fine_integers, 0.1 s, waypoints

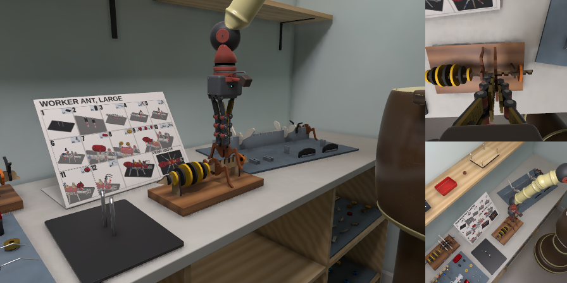R 359 497 146, 0 0 -100, 35 -94 0, 5. Base. Camera -431 849 338, 90 -36 -23, -37 -93 0
35873,49707,14604,-30888,-5576,-14,506,0,0,0

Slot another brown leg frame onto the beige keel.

35962,49720,14410,-30907,-5575,113,0,30,-47,-2
